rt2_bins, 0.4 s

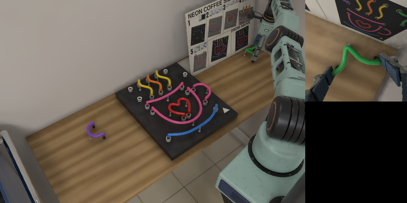R 426 -591 795, 8 5 -100, 49 -87 0, 98. Base. Camera -51 547 1695, 48 -46 -75, -69 -72 0

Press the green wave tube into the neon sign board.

0 127 129 138 128 128 128 85 128 128 128
